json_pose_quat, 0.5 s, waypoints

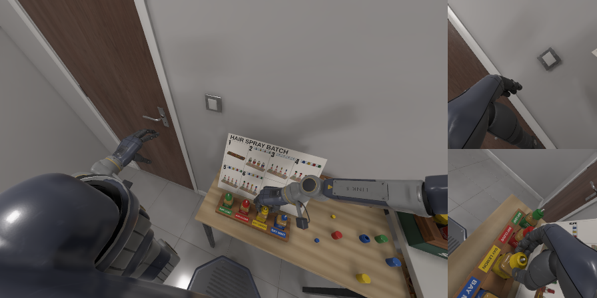R 381 -37 110, -2 -4 -100, -8 100 -4, 21, tips 14 28 124, 25 64 125, 6 64 125, -10 40 61, -21 40 55. L 364 451 293, 71 1 -71, -71 -1 -71, 96, tips 15 12 123, 21 -106 124, 4 -106 125, -13 -107 122, -28 -104 102. Base. Camera 105 30 733, 62 26 -74, 39 -92 0
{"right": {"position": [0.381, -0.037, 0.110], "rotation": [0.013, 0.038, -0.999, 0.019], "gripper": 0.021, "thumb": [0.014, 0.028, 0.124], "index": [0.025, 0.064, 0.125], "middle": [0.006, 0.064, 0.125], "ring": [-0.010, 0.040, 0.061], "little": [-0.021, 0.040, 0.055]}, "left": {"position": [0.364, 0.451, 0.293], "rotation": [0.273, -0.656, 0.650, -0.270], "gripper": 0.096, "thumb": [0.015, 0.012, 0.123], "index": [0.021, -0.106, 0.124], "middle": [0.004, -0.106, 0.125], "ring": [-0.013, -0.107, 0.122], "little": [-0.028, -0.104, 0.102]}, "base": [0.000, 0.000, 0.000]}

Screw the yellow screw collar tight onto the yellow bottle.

{"right": {"position": [0.381, -0.036, 0.109], "rotation": [0.016, -0.257, -0.966, 0.013], "gripper": 0.007, "thumb": [0.018, 0.049, 0.118], "index": [0.022, 0.055, 0.122], "middle": [0.006, 0.053, 0.121], "ring": [-0.009, 0.041, 0.057], "little": [-0.021, 0.041, 0.052]}, "left": {"position": [0.365, 0.453, 0.292]}}
